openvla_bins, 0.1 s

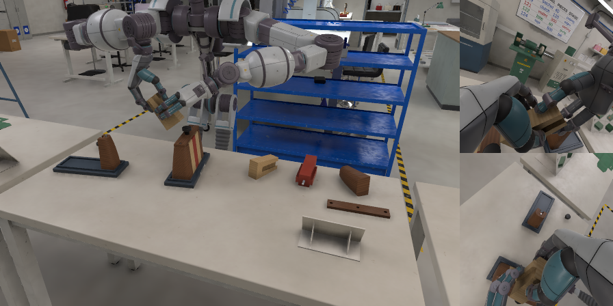R -257 -180 1160, 59 77 23, -76 45 47, 47, tips 21 23 153, 29 91 155, 6 91 155. L -231 -157 1162, -82 40 41, 22 -44 87, 43, tips 20 -27 152, 30 -90 154, 6 -91 155. Base. Camera 627, 1 -90 -44

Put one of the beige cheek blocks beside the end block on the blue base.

127 128 128 128 127 128 69 128 128 128 128 128 128 128 128 128 137 124 124 128 128 128 123 128 132 128 128 124 128 128 124 128 128 128 128
